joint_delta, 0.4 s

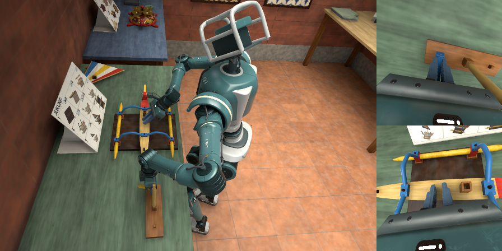R joints 68 13 -96 115 -154 75 -107, 398 100 93, 55 40 -73, 58 -81 0, 15. L joints 66 111 -97 132 -101 65 -131, 199 428 55, -6 -3 -100, -44 90 0, 9. Torso joints 393. Base. Camera -71 985 1062, 18 -69 -70, -94 -34 9

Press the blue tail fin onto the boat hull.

R494499494490500494498501 L528517546527531560512491 T502
